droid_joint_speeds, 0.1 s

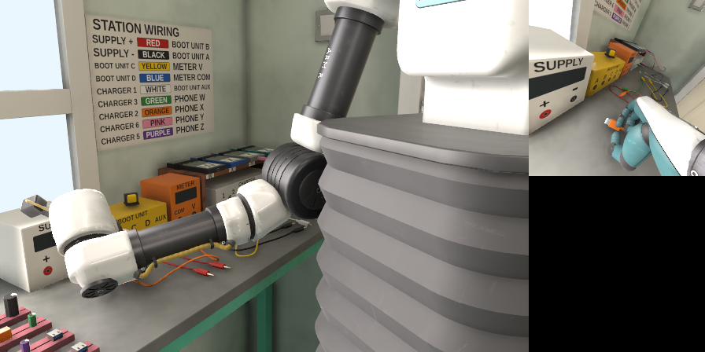R joints 11 6 69 -39 -104 137, 352 -416 9, 7 -32 -95, -71 -68 18, 2, tips 17 35 106, 18 59 108, 7 43 74, -10 40 66, -21 39 59. Torso joints 434. Base. Camera 430 327 361, -43 -88 -23, -90 44 0

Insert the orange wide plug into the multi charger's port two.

[-0.04, 0.03, 0.01, 0.03, 0.02, 0.01, 0.97, 0.000, 0.000, 0.000, 0.000, 0.000, 0.000, 0.000, 0.000, 0.000, 0.000, 0.000, 0.000, 0.000, 0.000, 0.000, 0.000, 0.000, 0.000, 0.00]
